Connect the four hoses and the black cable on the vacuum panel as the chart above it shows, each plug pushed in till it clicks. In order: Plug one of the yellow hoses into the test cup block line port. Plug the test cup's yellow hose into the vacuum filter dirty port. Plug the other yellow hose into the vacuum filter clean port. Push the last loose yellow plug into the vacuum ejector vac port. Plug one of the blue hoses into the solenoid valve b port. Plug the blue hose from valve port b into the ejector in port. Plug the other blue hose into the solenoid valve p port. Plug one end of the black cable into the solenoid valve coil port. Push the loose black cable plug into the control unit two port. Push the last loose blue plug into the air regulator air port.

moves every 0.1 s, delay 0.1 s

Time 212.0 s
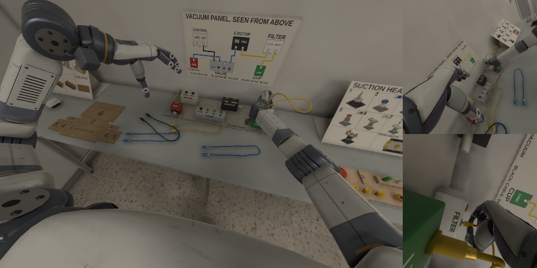C552 R602628411588535531472488595000t515535606i519556608m506545562r490544556l478542551e581593294 L473556343528594521425535444096t515512623i521394624m504394625r487393622l472396602e382571296 E514552

R502514499
R502514499
R502514499
R502511499
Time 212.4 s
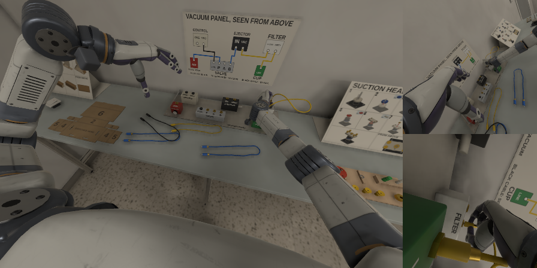C552 R602630411588536531472487595000t514535606i519556608m506545562r490544556l478542551e580593294 L473556343528594521425535444096t515512623i521394624m504394625r487393622l472396602e382571296 E514552

R502512499
R502513499
hold
R502514499
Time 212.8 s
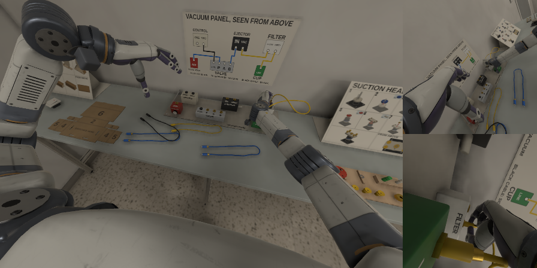C552 R602630411588535531472487595000t514535606i519556608m506545562r490544556l478542551e580593295 L473556343528594521425535444096t515512623i521394624m504394625r487393622l472396602e382571296 E514552

hold
hold
hold
R502501501t504513493i503487492
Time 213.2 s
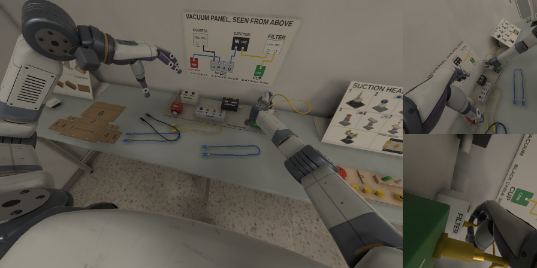C552 R602630411588535531472487595000t514536606i519556608m506545562r490544556l478542551e580593295 L473556343528594521425535444096t515512623i521394624m504394625r487393622l472396602e382571296 E514552

R502500500t501500500i500499500
R502500499t499498500i500502500
Rt499496501i500504500
R501501499t500491500i499510499m500499503r500499502l500499501
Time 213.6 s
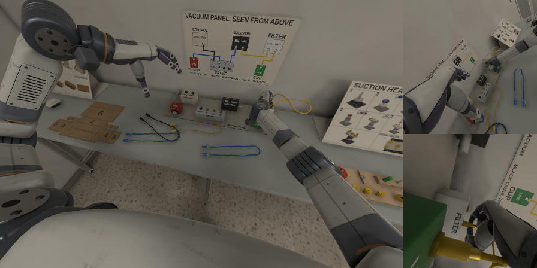C552 R601629410588536531472488595004t514533607i518558608m506545562r490544556l478542551e581593293 L473556343528594521425534444096t515512623i521394624m504394625r487393622l472396602e381571295 E514552

R498501499t502491501i499510499m500499506r500497504l501497503
R492500498t503497499i499507499r500498507l501498505
R486498495i499501500m500500506r500500504
R475492492t501503499i500499500m500500506r500500502l500500502
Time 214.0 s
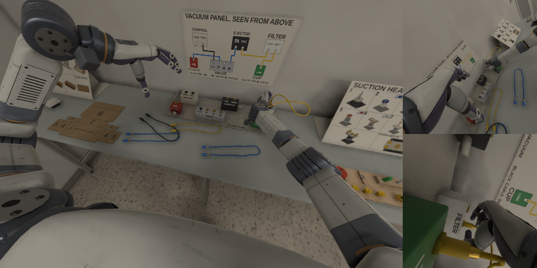C552 R599629409588536531472488595015t516526607i517568607m506544568r490541561l479539555e581594293 L473556343528594521425534444096t515512623i521394624m504394625r487393622l472396602e381571295 E514552

R466486489m500499505r500500502l500500503
R460476487i500499500
R458467486m500500501r500500502l500500503
R461459488r500500502
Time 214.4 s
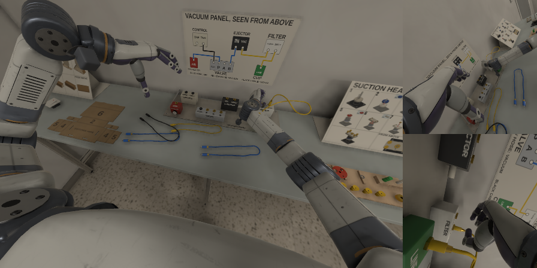C552 R585622404588536531471488595012t517528606i517566607m506543574r490541564l478539558e582597290 L473557343528594521425535444096t515512623i521394624m504394625r487393622l472396602e381571295 E514552

R464457489
R474462492r500499501e496492507
R483471495r500499501e498491507
R493484498
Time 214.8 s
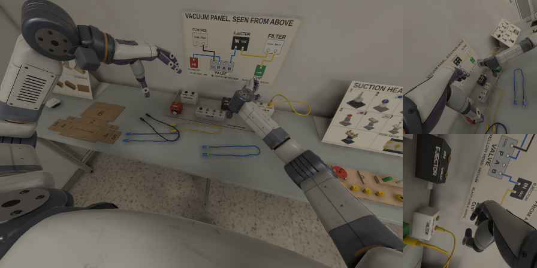C552 R572604400588536531472488595011t517528606i517566607m506544574r490540566l478539559e580595292 L473557343528594521425535444096t515512623i521394624m504394625r487393622l472396602e381571295 E514552

hold
R500500500
R500500500
hold
B500501504
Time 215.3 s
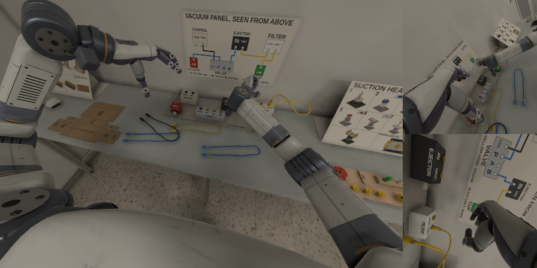C552 R571603399588536531472488595011t517528606i517566607m506544574r490540566l478539559e580594293 L473557343528594521425534444096t515512623i521394624m504394625r487393622l472396602e381571295 E514552

B500505517
B500510535
B500515551
B501518560
